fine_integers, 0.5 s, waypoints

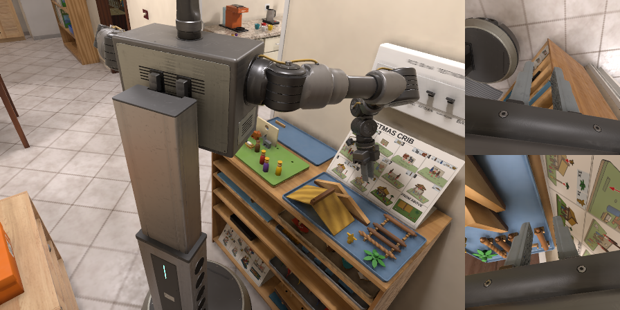R 443 -562 117, -18 -37 -91, 89 -46 1, 28. L 421 381 134, 0 0 -100, 100 -4 0, 25. Base. Camera -609 -432 862, 73 33 -59, 43 -90 4
44269,-56171,11712,24563,14805,-5127,2847,42126,38070,13355,22608,21747,32,2472,0,0,0

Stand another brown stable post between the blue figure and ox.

27018,-68146,7992,22099,13536,-9104,2847,42142,38066,13373,22605,21742,44,2472,-1,1,1
